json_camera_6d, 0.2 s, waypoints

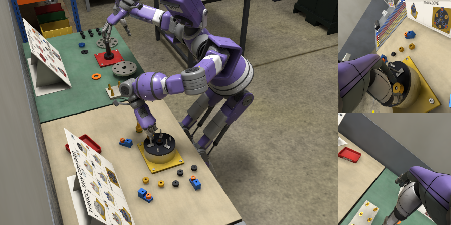R -247 -367 1834, 2 77 64, -90 29 -32, 96, tips 15 -12 123, 21 106 124, 4 106 125, -13 107 122. L -83 95 1640, 25 68 69, -43 -56 70, 15, tips 14 -25 124, 15 -66 125, 7 -45 62, -10 -43 55. Base. Camera 1211, -2 -77 -64
{"right": {"position": [-0.247, -0.367, 1.834], "rotation": [0.428, 0.569, -0.702, -0.903, 0.291, -0.316], "gripper": 0.096, "thumb": [0.015, -0.012, 0.123], "index": [0.021, 0.106, 0.124], "middle": [0.004, 0.106, 0.125], "ring": [-0.013, 0.107, 0.122]}, "left": {"position": [-0.083, 0.095, 1.640], "rotation": [-0.866, 0.475, -0.156, -0.435, -0.563, 0.703], "gripper": 0.015, "thumb": [0.014, -0.025, 0.124], "index": [0.015, -0.066, 0.125], "middle": [0.007, -0.045, 0.062], "ring": [-0.010, -0.043, 0.055]}, "base": [0.000, 0.000, 0.000]}

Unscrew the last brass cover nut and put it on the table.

{"right": {"position": [-0.246, -0.367, 1.834], "rotation": [0.428, 0.569, -0.702, -0.903, 0.290, -0.316], "gripper": 0.096, "thumb": [0.015, -0.012, 0.123], "index": [0.021, 0.106, 0.124], "middle": [0.004, 0.106, 0.125], "ring": [-0.013, 0.107, 0.122]}, "left": {"position": [-0.083, 0.094, 1.640], "rotation": [-0.963, 0.216, 0.160, -0.013, -0.633, 0.774], "gripper": 0.020, "thumb": [0.014, -0.021, 0.124], "index": [0.015, -0.070, 0.125], "middle": [0.007, -0.044, 0.065], "ring": [-0.010, -0.042, 0.058]}, "base": [0.000, 0.000, 0.000]}
